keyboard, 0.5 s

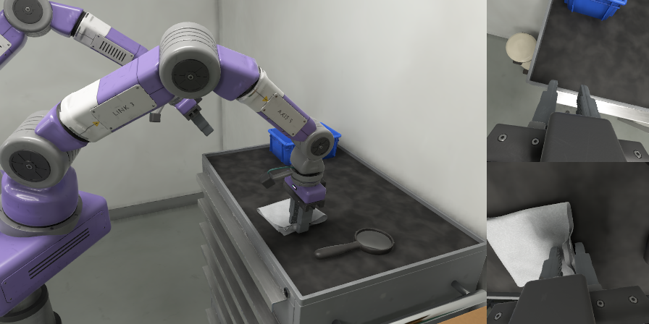R 124 530 770, -5 99 11, 41 12 -90, 22. L -114 413 1082, 52 82 24, 42 0 -91, 30. Camera 547, 0 44 90, 100 1 0

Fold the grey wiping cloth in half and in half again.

R> q1 x22
